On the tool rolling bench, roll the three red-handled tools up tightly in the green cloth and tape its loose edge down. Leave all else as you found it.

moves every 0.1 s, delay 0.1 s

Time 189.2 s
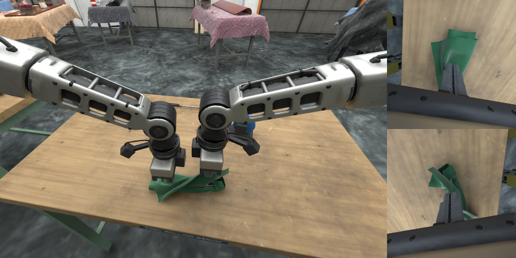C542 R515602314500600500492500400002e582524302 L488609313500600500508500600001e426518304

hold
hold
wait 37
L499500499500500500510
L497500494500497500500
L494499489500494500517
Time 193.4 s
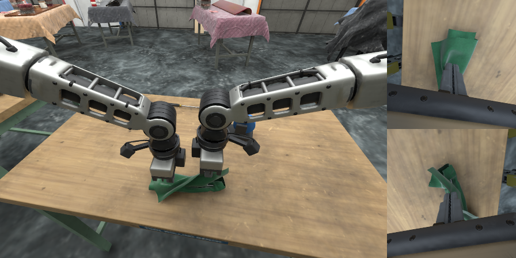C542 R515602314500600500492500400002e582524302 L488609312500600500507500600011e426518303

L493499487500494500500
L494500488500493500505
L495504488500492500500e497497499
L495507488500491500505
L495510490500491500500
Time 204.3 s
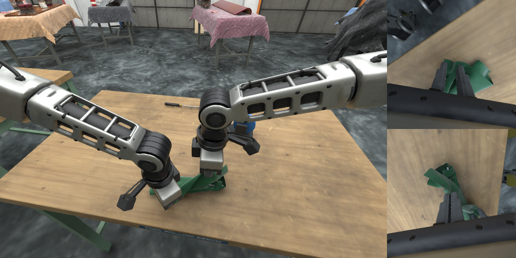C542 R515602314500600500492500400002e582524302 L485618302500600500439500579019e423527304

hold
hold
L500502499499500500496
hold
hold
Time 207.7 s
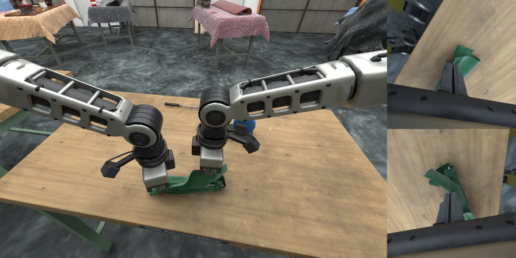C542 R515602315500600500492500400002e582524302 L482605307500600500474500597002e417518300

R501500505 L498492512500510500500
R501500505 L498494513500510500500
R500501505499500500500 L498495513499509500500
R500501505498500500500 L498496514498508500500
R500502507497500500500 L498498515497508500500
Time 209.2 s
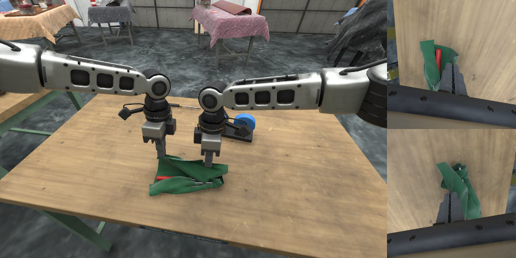C542 R515608325499598480492480402002e577533304 L480603331496598479516521597002e426525305

R500508507492500501500 L501512513492504502500
R500508506491500501500 L501513513492504502500
R501508505491500501500 L501513512493503501500
R501508504492500501500 L501512510493502501500
R500507504492500501500 L501510508492500502500
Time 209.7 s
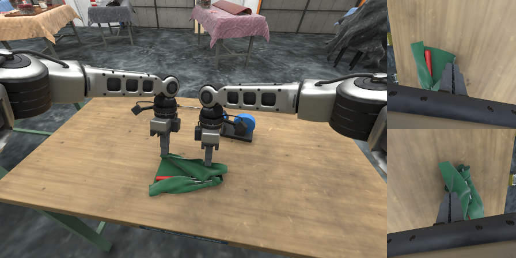C542 R516612328497593464493464407002e571540305 L481610338492593465521536591002e438534308

R501507504491500500500 L502510508491500503500
R501507503491500500500 L502511508491500502500
R501506503492500501500 L501511507492500502500
R500506502492500501500 L500510506493500502500
R500504501495500500500 L500506503496500502500
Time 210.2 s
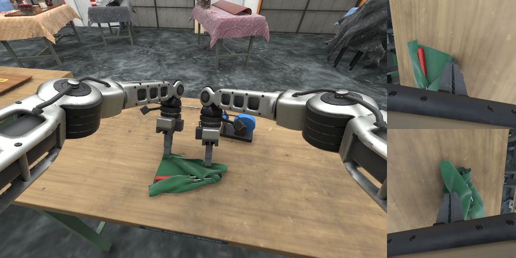C542 R516616330496586449493449415002e561547305 L481616342489586450519552584002e457546308

L500502501
R500500500500500500500
R500500500 L500500501500500500500
hold
hold
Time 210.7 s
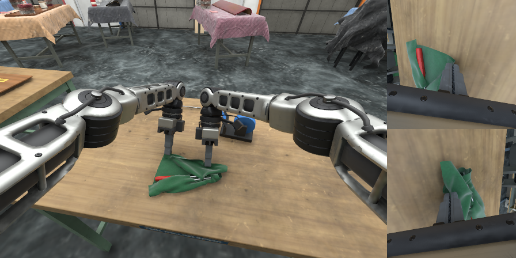C542 R516616330496585447494447415002e560548304 L481616342488585449519553583002e460548307

L500500503500499500500
L501499505
R500500500 L502500503
hold
L500500500
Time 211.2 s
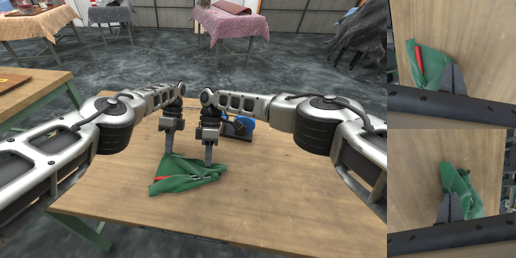C542 R516616330496585447493447415002e560548304 L482616343489585448518553583002e467551305

hold
hold
L500500502503499499500
L500500502506499499500
L500499501507499498500
L502500502508499497500
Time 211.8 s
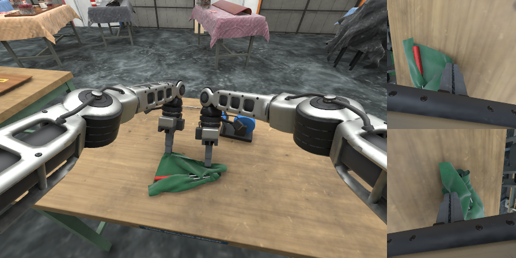C542 R516616330496585447493447415002e560548304 L482616344490588453518548586002e455545308

L502500503510499497500e475483504
L501501504512499498500
L502501506513499497500
L503501508513499497500
L503500509513499497500
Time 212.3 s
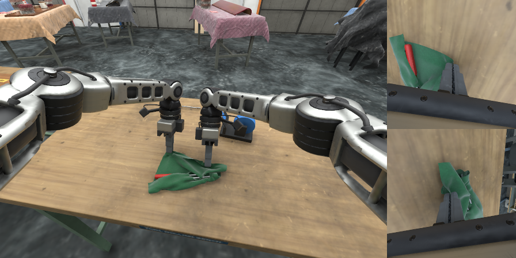C542 R516616330496585447493447415002e560548304 L483617346495596473518527595002e442537309

L503501509510498498500
L503501509507498499500
L504500510506498499500
L505499511505498499500
L503499507503499499500
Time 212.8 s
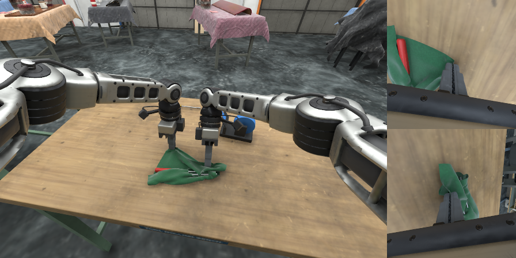C542 R516616330496585448493447415002e560548304 L485617351498599489515511598002e440536309

hold
L500500501501500500500
hold
hold
L499500500500500500515
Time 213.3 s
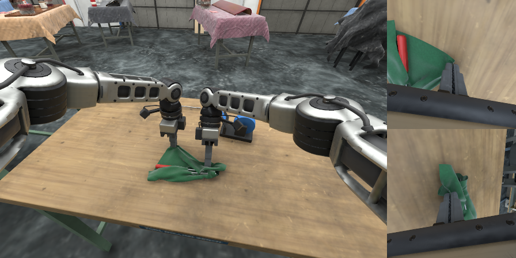C542 R516616330496585448493447415002e560548304 L486617353499600491515509599002e440536309

L499500500500500500507
hold
hold
L501500500500499500506
hold
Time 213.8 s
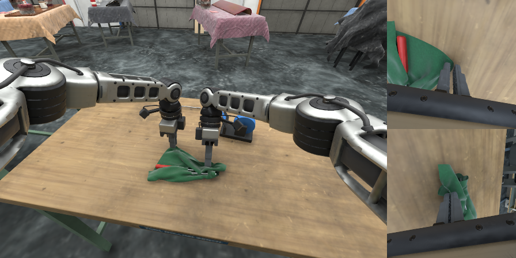C542 R516616330496585447493447415002e560548304 L485617353499600491515509599008e440536309

L500500500
hold
hold
L500495500
L500490501
L499486502500499500500
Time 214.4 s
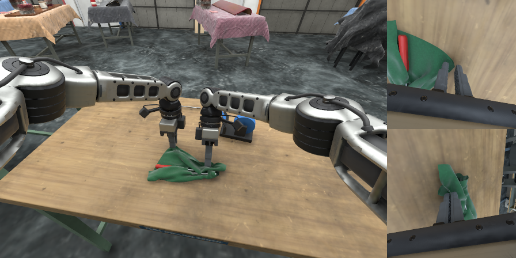C542 R516616330496585447493447415002e560548304 L486615353499600491514509599014e440534309

L498485502499499500505e499490499
Re500498501 L496486499498498500500e499490500
L493488495496498501500
L489490492495498501500
L487491489495498501500
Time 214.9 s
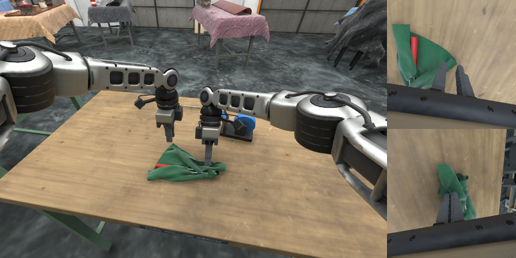C542 R516615330496585448494447415002e560547305 L482607351499599486510514598019e437529308

L487492486494498501500
L489494485494498500505
L491498486494498500500
L492500488493499501500
L493501488492500501500
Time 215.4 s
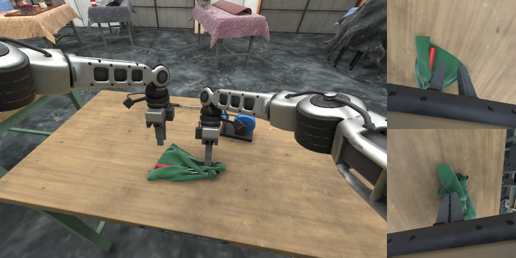C542 R516615330496585447493447415002e560547305 L477604344498597475507525597024e431528307

L494501488492500501500
L494502488493500501500
L494503488493500501500
L495505487493500500500
L495506488493500500500e501503501
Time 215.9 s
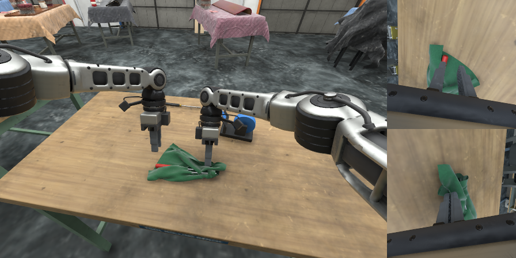C542 R516615330496585447493447415002e560547305 L473606337498592462507538592024e430531306

L497504493495500501500e503502501
Le503501501
L500500500
hold
L500500499501500500503
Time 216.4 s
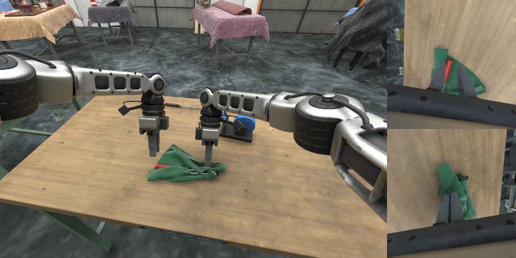C542 R516616330496585448493447415002e560547305 L473608335497590458506543590024e431532307

L498502496504500499500
L495504491509500499495
L493504489511500499500
L494504489511500499497
L495504491511500499500
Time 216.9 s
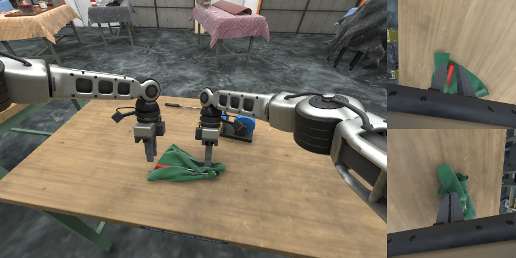C542 R516616330496585447493447415002e560547305 L470609331498596472507528596020e421528303

L496505492511500499500
L497504491510500499500
L497505490508500499500e489493493
L497505490507500500500
L497506490507500500500
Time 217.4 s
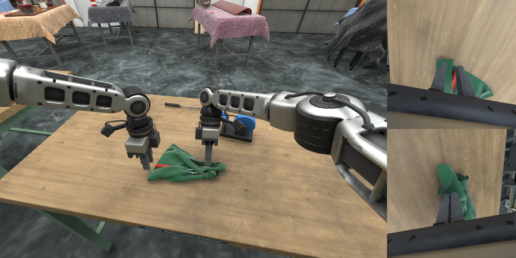C542 R516615330496585447494447415002e560547305 L468611325499599490507510599020e413524299

L498506493507500499500
L498507496507500499500
L499507498
L500508500501500500500
L501509500
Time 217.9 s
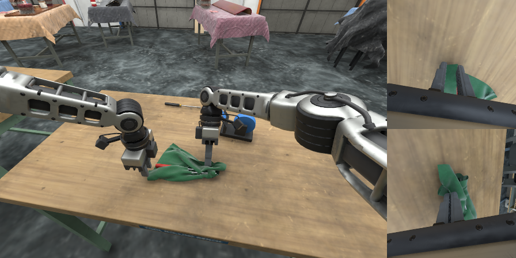C542 R516615330496585448493447415002e560547305 L468615323500600500507500600020e411524297

L500509500
L500507500
L500506500
L500503500500500500497
L500501500
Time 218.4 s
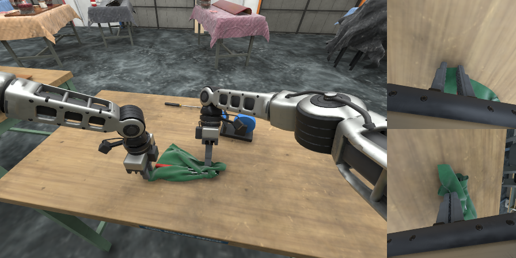C542 R516615330496585448493447415002e560547305 L468618323500600499507501600018e411526298

L500501500500500500497
hold
hold
hold
L500501500500500500496
hold
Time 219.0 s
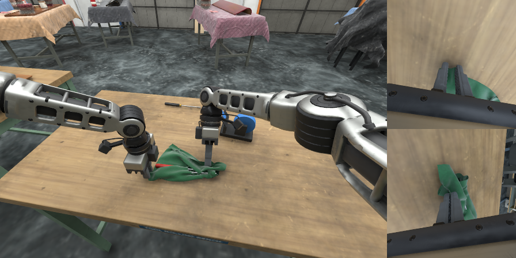C542 R516615330496585447493447415002e560547305 L468618323500600500507500600011e411526298

hold
hold
L500501500500500500497
hold
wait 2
L500501500500500500497
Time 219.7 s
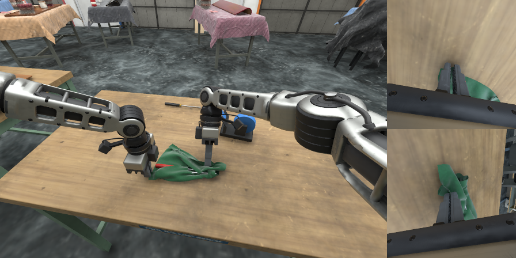C542 R516615330496585448493447415002e560547305 L468618323500600500507500600006e411526298

hold
hold
hold
L500501499500500500497
hold
hold
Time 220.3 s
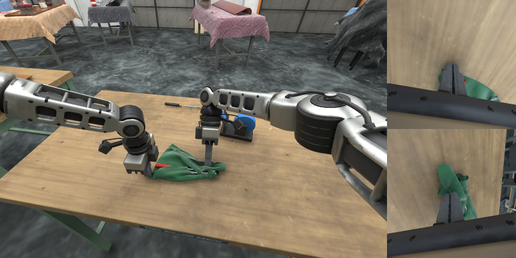C542 R516615330496585447493447415002e560547305 L468618323500600500507500600002e411526298

L499501500500500500504
hold
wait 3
L501494499
L502488499
L503486499
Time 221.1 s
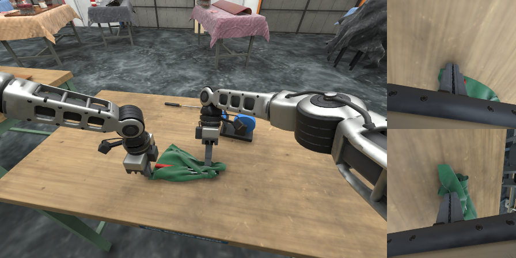C542 R516615330496585447493447415002e560547305 L468617323500600500507500600002e411525297

L503487498e501490499
L502488497
L502489496
L502490495
L502491493
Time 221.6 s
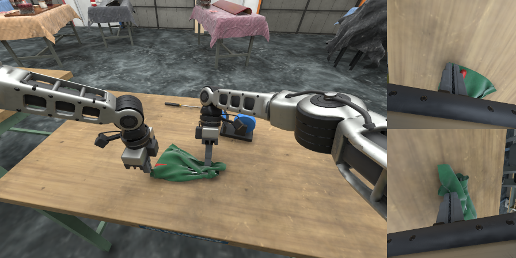C542 R516615330496585447493447415002e560547305 L470610321500600500507500600002e410521296

L502494492
L502497491
L502499491501500500500
L502500491503500500500
L501502490504500500500
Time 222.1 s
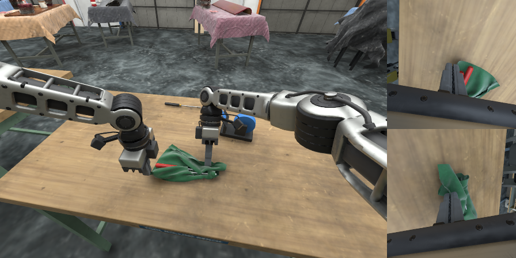C542 R516615330496585447493447415002e560547305 L471608317500600501507499600002e409520296

L501503489504500500500
L501504489503500500500
L501505490503500499500
L501506490504500499500
L501507491504500500500
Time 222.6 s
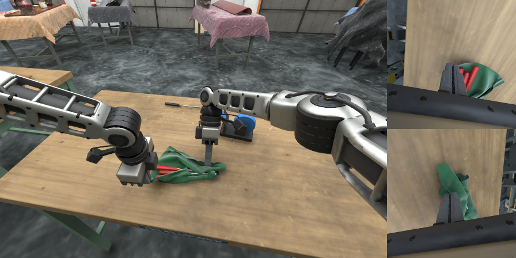C542 R516615330496585447493447415002e560547305 L471610311501600508507491599002e408520295

L501508492503500500500e498511501
L501509493503500500500e496514501
L500511493504500499500
L500512494504500499500
L500508496
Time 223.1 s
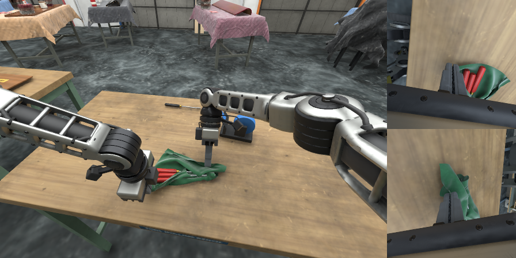C542 R516616330496585447493447415002e560548304 L472616307502599516507484599002e408528296

L500502499501500500500
hold
L500500500
L500500500500500500514
R501500500504500500500 L500500500500500500507
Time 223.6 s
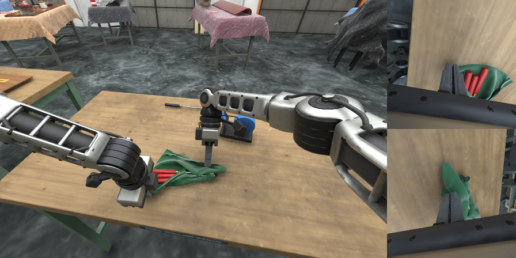C542 R516616330496585447493447415002e560547304 L472617306502599517507483598002e408528296

R501500500508500499500 L500500500500500500510
R501499499510500499500
R501500499510500500500 L500499500
R501500500510500500500 L500495500499500500500
R501500500510501499500 L500491499498500501500
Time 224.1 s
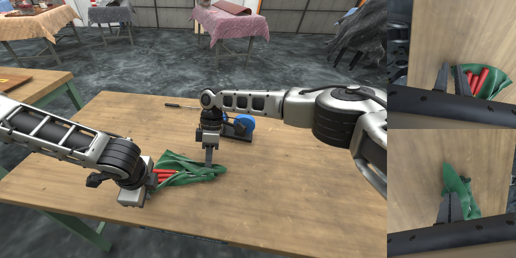C542 R516616330497592462493462408002e570542305 L472617306502599517507483598014e407528296

R501500500510501499500 L500487499498500501500
R500500500510500499500 L501485499497500500507
R501500500510500499500 L502487502496500500500
R501501499510500499500 L503490507495500501505
R501502498510500499500 L505491512494500501500
